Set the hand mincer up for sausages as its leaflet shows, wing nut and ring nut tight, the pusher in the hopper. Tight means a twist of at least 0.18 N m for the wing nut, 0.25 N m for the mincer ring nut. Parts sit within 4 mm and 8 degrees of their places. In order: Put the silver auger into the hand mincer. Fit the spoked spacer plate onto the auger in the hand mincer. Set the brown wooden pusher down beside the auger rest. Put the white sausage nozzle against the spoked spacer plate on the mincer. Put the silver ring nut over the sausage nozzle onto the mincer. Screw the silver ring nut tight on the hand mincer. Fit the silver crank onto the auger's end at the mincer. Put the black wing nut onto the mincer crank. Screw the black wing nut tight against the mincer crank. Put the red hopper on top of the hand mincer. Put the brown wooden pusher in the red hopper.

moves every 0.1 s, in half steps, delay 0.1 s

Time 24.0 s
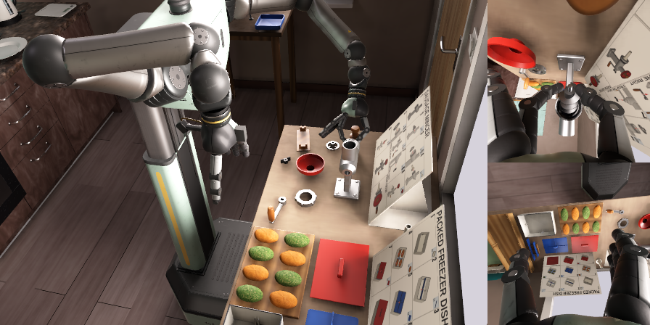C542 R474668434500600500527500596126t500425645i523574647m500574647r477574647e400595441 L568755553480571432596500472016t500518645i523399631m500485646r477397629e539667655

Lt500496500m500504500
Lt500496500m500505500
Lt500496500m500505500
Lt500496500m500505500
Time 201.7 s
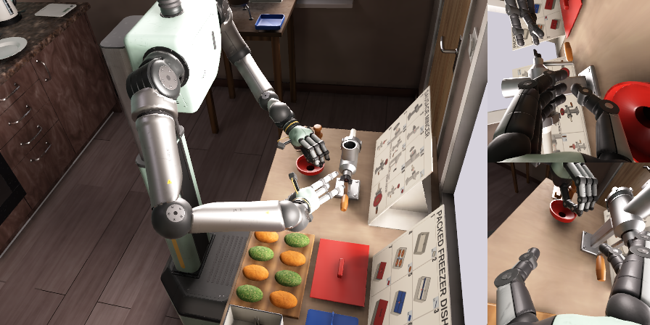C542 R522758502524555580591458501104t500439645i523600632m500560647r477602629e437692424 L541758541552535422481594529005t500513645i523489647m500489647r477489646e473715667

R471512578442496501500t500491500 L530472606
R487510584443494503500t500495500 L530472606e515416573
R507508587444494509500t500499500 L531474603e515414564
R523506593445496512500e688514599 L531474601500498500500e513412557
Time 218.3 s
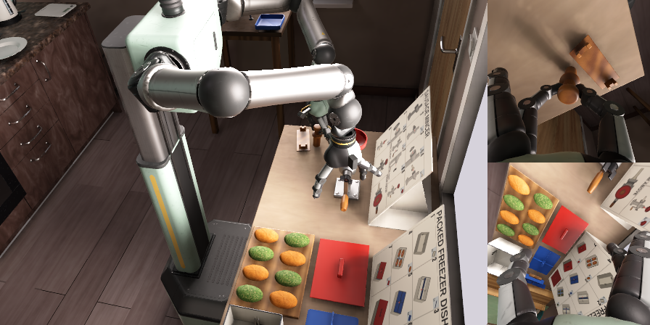C542 R543715464499600501592501538123t500429645i523599632m500569647r477602629e479617436 L543765585500600500439500580016t500518644i523407637m500484646r477407637e533666652

L499458498t500487495i500507504r500504503e510456497
L500442494501502502500i500507504r500505503e512448491
L504422476501508502500i500507503r500503502e519426472
Re505500503 L507406457502514501500r500500499e524400448
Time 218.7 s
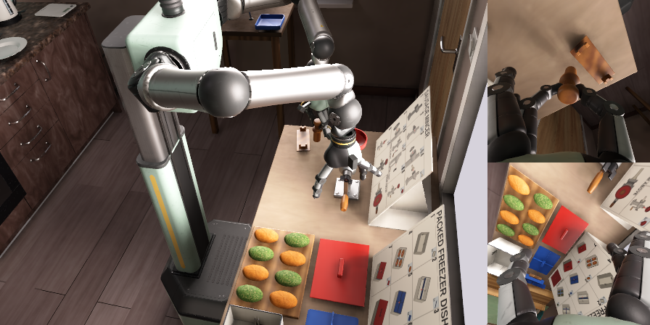C542 R543715464499600501592501538123t500429645i523599632m500569647r477602629e479617436 L543757584500600500440500580016t500518644i523416642m500484646r477413641e535657651

L511398447504518501500i500504502r500500499e522390434
L512398443504518501500i500502501r500501501e512390429
L513402439502516501500r500505503e503400433
L515404438502514501500r500504502e496412431
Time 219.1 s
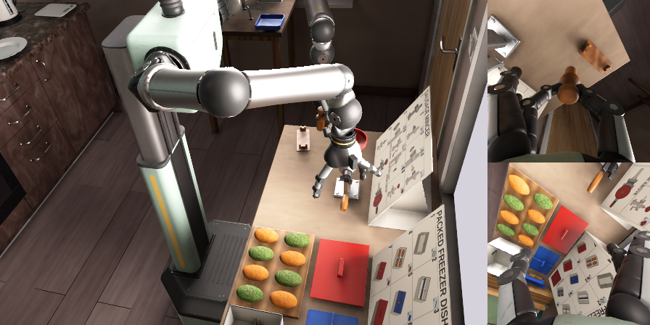C542 R543715464498600501592501538123t500429645i523599632m500569647r477602629e479617436 L545735574499600502450498587016t500518644i523422645m500484646r477414642e539634639

L516406436502512501500r500499499e490418432
L515410432502510499500r500500499e488434431
L517416425500506500500r500502501e482436424
L518422421e478442419
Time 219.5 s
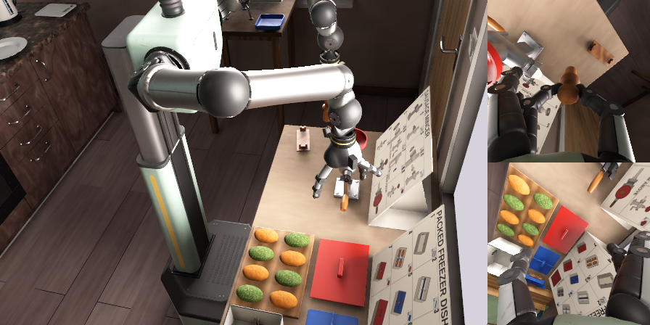C542 R543715464499600501592501538123t500429645i523599632m500569647r477602629e479617436 L549715559499600503459497591016t500518644i523423645m500484646r477417643e537616624

L523430413500496500500r500504502e481460414
L525440407498490499500e484476407
L528462402498480499500e480484402
Re504508499 L530480401495472497500e482500399
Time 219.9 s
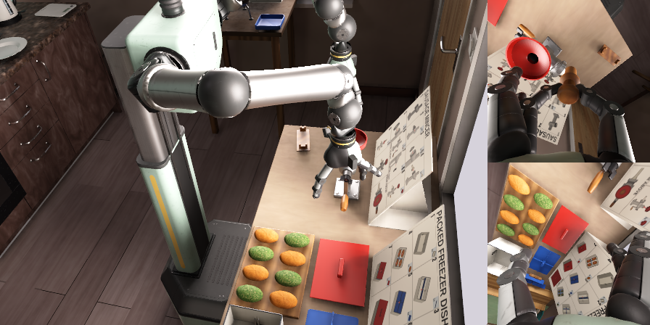C542 R543715463499600501592501538123t500429645i523599632m500569647r477602629e479617436 L554700540499600503456497590016t500518644i523423645m500484646r477421645e532606606

L522504420495474497500e491522420
L513526447496482499500e502534446
L506534476496490499500
L501532498498496499500
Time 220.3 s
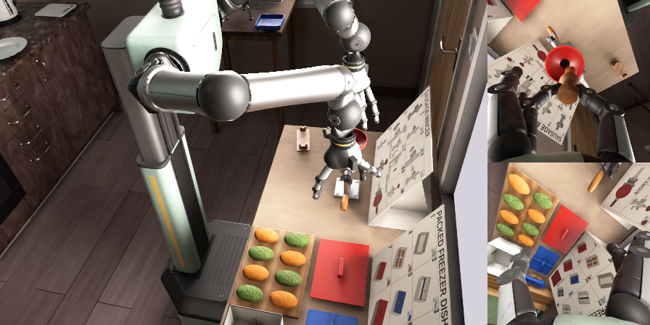C542 R543715463499600501592501538123t500429645i523599632m500569647r477602629e478618436 L559700521499600501441499581016t500518644i523423645m500484646r477422645e530609588

L500526506
L497516505
L496508501
hold
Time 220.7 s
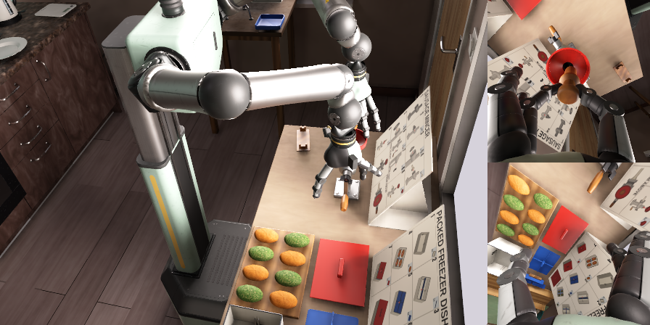C542 R543715464499600501592501538123t500429645i523599632m500569647r477602629e479618436 L560706521499600500440500580016t500518644i523423645m500484646r477422645e532612588

hold
hold
hold
hold
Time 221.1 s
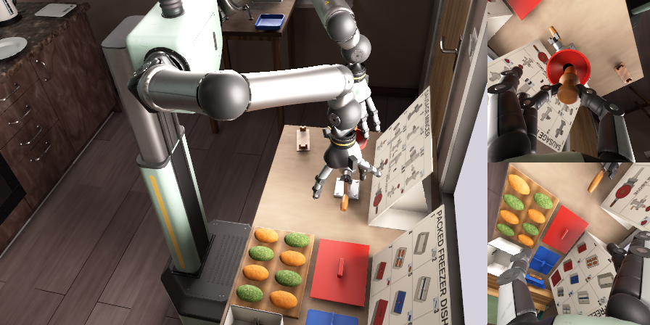C542 R543715463499600501592501538123t500429645i523599632m500569647r477602629e478618436 L560706520499600500440500580016t500518644i523423645m500484646r477422645e532613588

L499498504
L498498507
L498498507
hold
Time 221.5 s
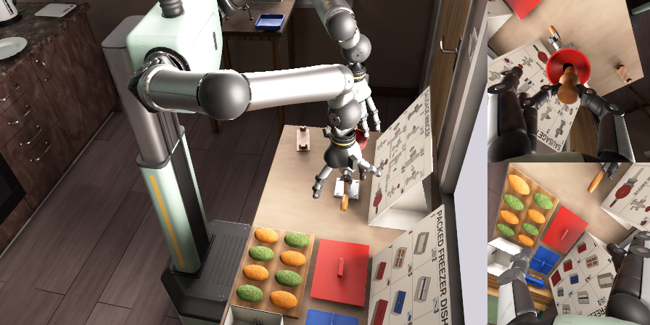C542 R543715463499600501592501538123t500429645i523599632m500569647r477602629e478618436 L560706521499600500440500580016t500518644i523423645m500484646r477422645e532613588

hold
L499500502498500499500
L496502501495500495500
L494504502494500493500
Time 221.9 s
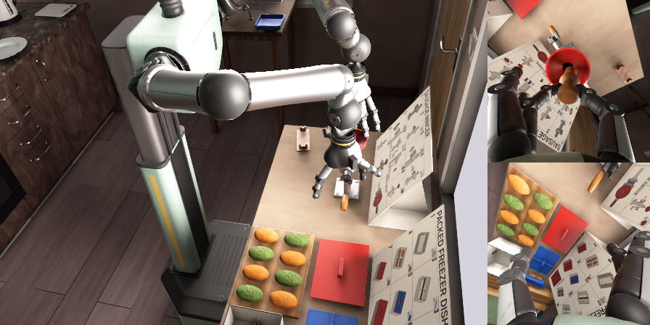C542 R543715463499600501592501538123t500429645i523599632m500569647r477602629e478618436 L560707521500600499440501580016t500518644i523423645m500484646r477422645e532613589

L494504502492500494500
L496504499493500496500
L496506501
L497508503
